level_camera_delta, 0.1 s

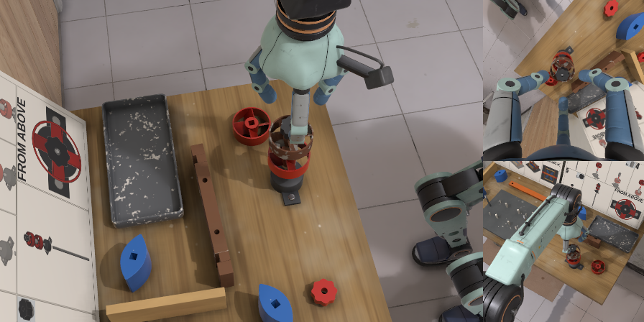R 59 634 453, 0 100 0, -88 0 -47, 54, tips 0 -34 147, 31 18 147, -31 18 147. Base. Camera 1684, -1 86 51, 100 1 0

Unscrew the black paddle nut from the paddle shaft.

R500507501500500500491t500505500i495498500m505498500
